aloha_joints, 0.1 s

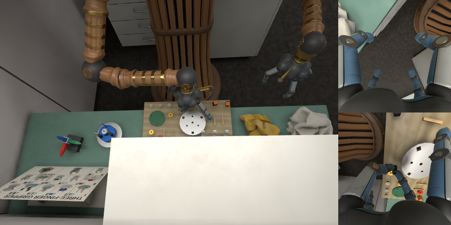R joints 33 45 -101 115 44 -100 119, 444 33 74, 0 0 -100, 81 -59 0, 11, tips 0 -15 178, 131 0 170, -1 15 179, -129 0 169. L joints -59 -55 67 130 50 -97 104, 340 500 109, 0 0 -100, -1 -100 0, 150, tips 0 85 179, 85 0 179, 0 -84 179, -84 0 179. Torso joints 499. Base. Camera 861 50 1125, -33 -10 -94, -1 99 -10
[-1.033, -0.964, 1.171, 2.273, 0.866, -1.693, 1.809, 0.77, 0.000, 0.085, 0.179, 0.085, 0.000, 0.179, 0.000, -0.084, 0.179, -0.084, 0.000, 0.179, 0.571, 0.782, -1.771, 2.013, 0.772, -1.748, 2.080, 0.06, 0.000, -0.015, 0.178, 0.131, 0.000, 0.170, -0.001, 0.015, 0.179, -0.129, 0.000, 0.169, 0.499, 0.000, 0.000, 0.000]

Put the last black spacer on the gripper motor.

[-1.033, -0.964, 1.170, 2.273, 0.865, -1.692, 1.809, 0.77, 0.000, 0.085, 0.179, 0.084, 0.000, 0.179, 0.000, -0.085, 0.179, -0.085, 0.000, 0.179, 0.565, 0.784, -1.763, 2.017, 0.779, -1.757, 2.083, 0.00, 0.000, -0.007, 0.174, 0.130, 0.000, 0.170, 0.000, 0.002, 0.172, -0.121, 0.000, 0.175, 0.499, 0.000, 0.000, 0.000]
